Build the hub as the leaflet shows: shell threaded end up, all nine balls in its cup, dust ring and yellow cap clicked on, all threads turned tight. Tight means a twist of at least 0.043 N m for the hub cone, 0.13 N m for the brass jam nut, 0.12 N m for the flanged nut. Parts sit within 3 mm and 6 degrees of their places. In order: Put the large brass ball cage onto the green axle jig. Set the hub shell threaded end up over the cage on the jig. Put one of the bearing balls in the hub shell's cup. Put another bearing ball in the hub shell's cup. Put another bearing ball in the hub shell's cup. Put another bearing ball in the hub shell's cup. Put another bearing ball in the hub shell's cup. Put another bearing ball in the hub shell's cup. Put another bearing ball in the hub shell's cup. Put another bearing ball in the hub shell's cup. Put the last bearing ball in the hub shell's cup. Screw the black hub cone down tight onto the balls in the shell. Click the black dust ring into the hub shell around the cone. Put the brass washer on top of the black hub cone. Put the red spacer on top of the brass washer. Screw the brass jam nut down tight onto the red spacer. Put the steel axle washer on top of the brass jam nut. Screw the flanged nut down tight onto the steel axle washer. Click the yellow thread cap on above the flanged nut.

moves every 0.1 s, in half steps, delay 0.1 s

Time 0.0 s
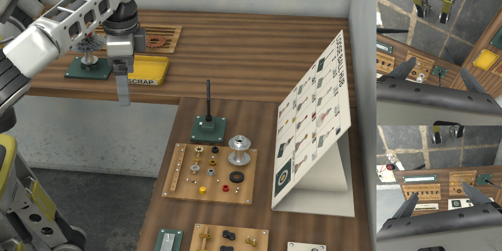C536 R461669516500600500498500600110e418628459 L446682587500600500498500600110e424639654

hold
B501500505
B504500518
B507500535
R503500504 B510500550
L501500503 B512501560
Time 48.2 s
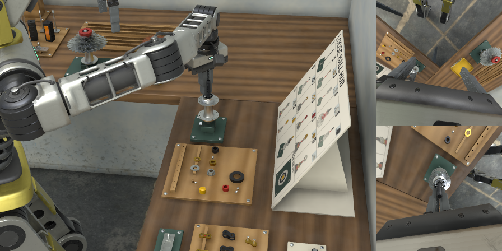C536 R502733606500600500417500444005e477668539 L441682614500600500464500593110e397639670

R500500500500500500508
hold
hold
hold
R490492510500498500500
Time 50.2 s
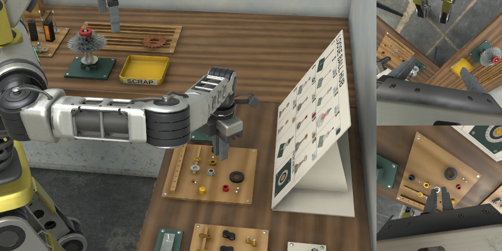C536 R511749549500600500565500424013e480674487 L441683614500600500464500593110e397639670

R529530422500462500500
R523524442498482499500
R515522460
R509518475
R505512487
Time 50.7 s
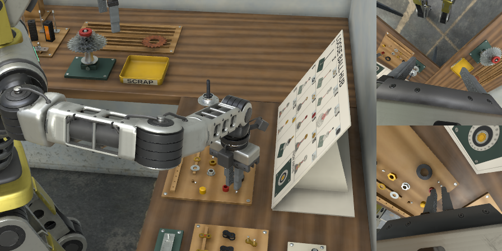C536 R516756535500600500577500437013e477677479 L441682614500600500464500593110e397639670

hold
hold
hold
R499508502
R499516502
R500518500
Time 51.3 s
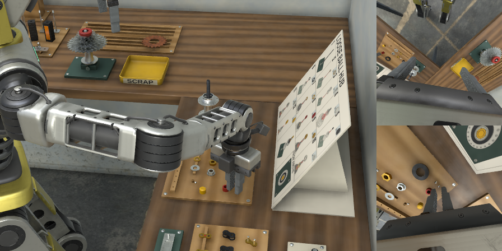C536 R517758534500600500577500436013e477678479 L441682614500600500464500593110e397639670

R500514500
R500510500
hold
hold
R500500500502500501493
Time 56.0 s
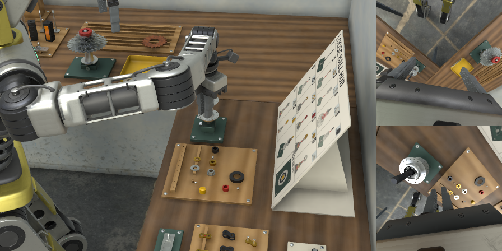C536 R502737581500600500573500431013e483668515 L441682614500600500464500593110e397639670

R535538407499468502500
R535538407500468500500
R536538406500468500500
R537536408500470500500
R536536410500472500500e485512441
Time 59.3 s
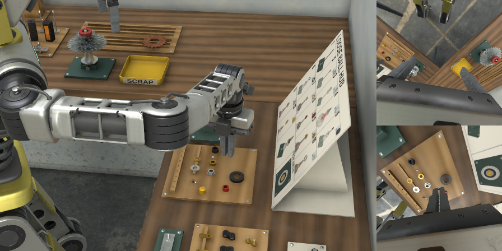C536 R512741557500600500591500459005e481671493 L441683614500600500464500593110e397639670

R464472601500512500500
R464472601500512500500
R465472600502510501500
R467474596502508501500
R474480584500506500500
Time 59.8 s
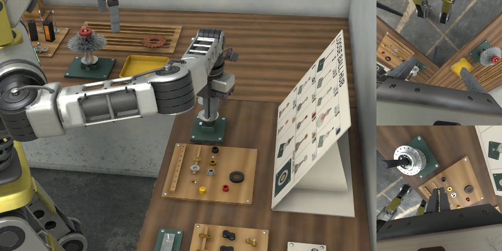C536 R503734581500600500587500451005e483668511 L441682614500600500464500593110e397639670

R480488569500504500500
R490496551
R498502537
R503506527
R505508521
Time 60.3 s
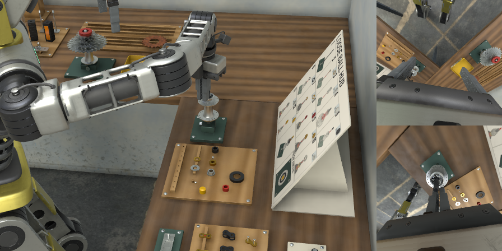C536 R500732597500600500586500449005e481669528 L441682614500600500464500593110e397639670

R503506511
hold
hold
R500500500
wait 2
R500500500500500500510
R500500500500500500508
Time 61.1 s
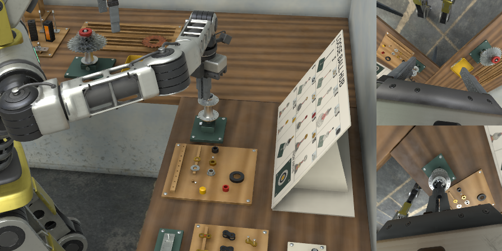C536 R500733599500600500586500449006e480669530 L441682614500600500464500593110e397639670

hold
hold
R499500497
R494496483500498500500
R488494464500492500500
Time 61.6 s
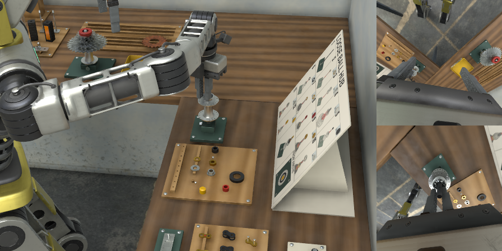C536 R500733598500600500586500449013e481669528 L441682614500600500464500593110e397639670

R486504439500472500500
R486520417500454500500
R491536406500446500500
R492544402500442500500e503510408
R492546402500442500500
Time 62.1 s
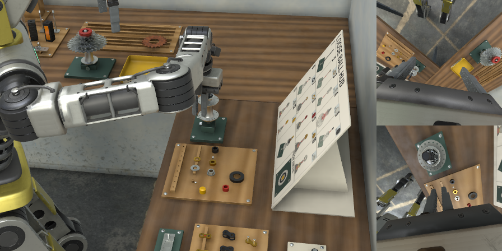C536 R497738578500600501598500482013e483670506 L441682614500600500464500593110e397639670

R492546402499444502500
R492548402497444501500
R493546405498450499500
R494540416500466500500
R496534434500484500500
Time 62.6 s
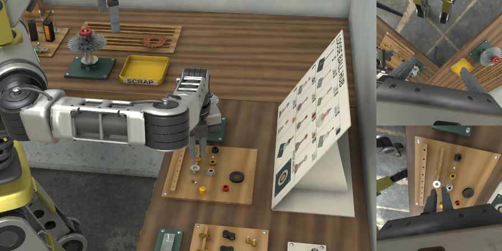C536 R495750552500600500595499531013e479675483 L441682614500600500464500593110e397639670

R497530455
R499522472
R499512486499500502500
hold
hold
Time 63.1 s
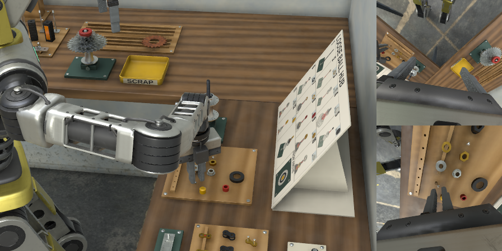C536 R494756543500600500594500535013e476677477 L441682614500600500464500593110e397639670

hold
R499508502
R500516500
R500518500
R502514501
R500508500
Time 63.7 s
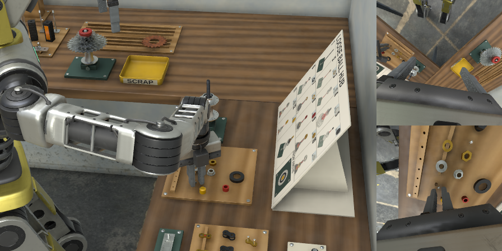C536 R494759543500600500594500535013e477678478 L441682614500600500464500593110e397639670

R500504500
hold
hold
R500500500500500500493
hold
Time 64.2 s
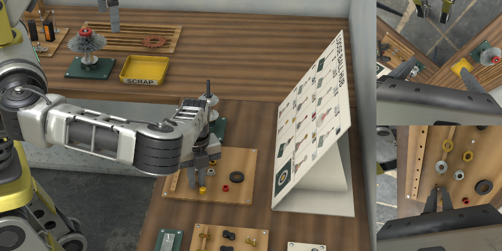C536 R494760543500600500594500535013e477679478 L441682614500600500464500593110e397639670

hold
hold
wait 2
R500484504500502500500
R502468513500506500500
R502456533500520500500e510478524
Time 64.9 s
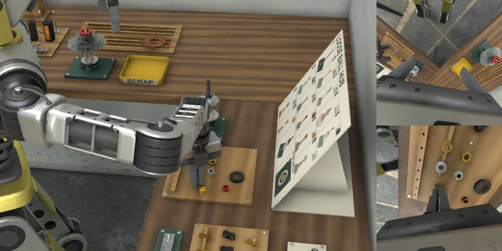C536 R494758544500600500594500534005e477678478 L441682614500600500464500593110e397639670

R504452555500536500500e517476544
R507452575500546500500e521478564
R507456586500550500500
R507458591500552500500
R507458591500552500500
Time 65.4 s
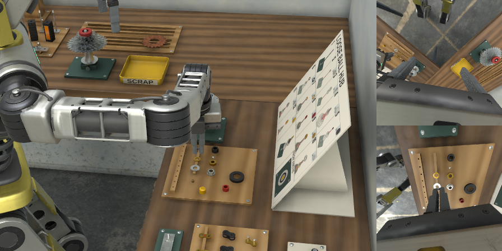C536 R495745562500600500600500497005e481673491 L441682614500600500464500593110e397639670

R507458591501550498500
R506460588501548498500
R505464585500544500500
R507468579500536500500
R506476563501524498500
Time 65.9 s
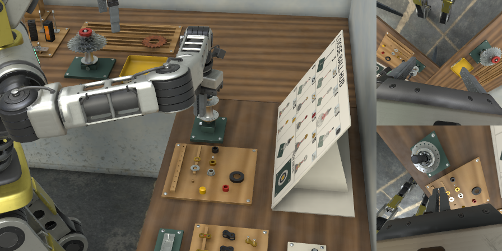C536 R497735586500600500589500454005e483669514 L441682614500600500464500593110e397639670

R506486547501512498500
R507494536
R509500530
R508506523500500500500
R509508516
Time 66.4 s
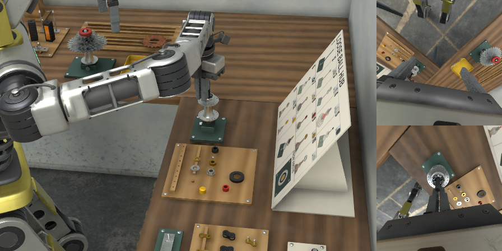C536 R499732597500600500584500446005e481669527 L441682614500600500464500593110e397639670

R506506510
hold
hold
hold
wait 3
R500500500500500500510
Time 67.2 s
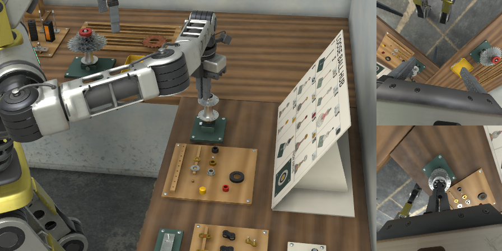C536 R500733599500600500584500446005e480670530 L441682614500600500464500593110e397639670

R500500500500500500508
hold
hold
R499498497
R491494484
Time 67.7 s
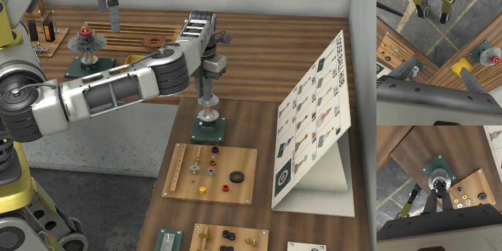C536 R500733599500600500584500447013e480670530 L441682614500600500464500593110e397639670

R485492469500494500500
R487496461502476497500
R492502461503456490500
R498506471502442488500e505490457
R502508480503432486500
